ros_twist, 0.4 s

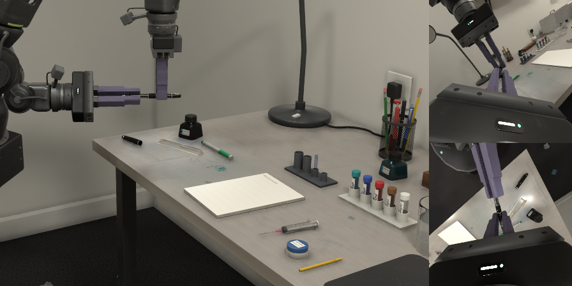R 395 -452 896, 0 0 -100, 94 35 0, 12. L 374 -393 890, 34 -94 0, -68 -25 -69, 10. Camera -1156 -909 1348, 92 19 -33, 22 -98 3

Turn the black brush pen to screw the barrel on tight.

right_twist: {linear: {x: 0.000, y: 0.000, z: 0.000}, angular: {x: 0.00, y: 0.00, z: 0.00}}
right_gripper: {position: 0.007}
left_twist: {linear: {x: 0.000, y: 0.000, z: 0.000}, angular: {x: 0.70, y: -1.95, z: 0.00}}
left_gripper: {position: 0.008}
